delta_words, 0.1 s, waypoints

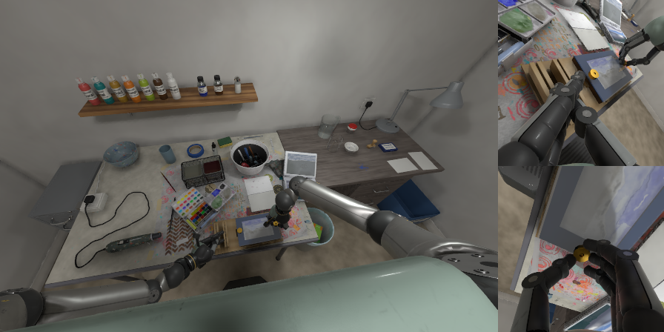R 140 841 312, 0 100 0, -68 0 74, 17, tips 0 -16 144, 23 12 146, 0 18 146, -23 10 145. L -125 818 228, 59 47 65, 80 -42 -42, 0, tips 0 -23 142, 23 -3 154, 0 -34 158, -23 -10 156. Base. Head -9 52. Camera 887, 0 78 62, 100 0 0

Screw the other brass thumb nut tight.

R right 1 near 3 cw 22 close 14t500503499i500499500m500495499r500500501 L right 1 down 3 tipaway 0t500486490i500494501m500518499r503497501 B500500500 E499500
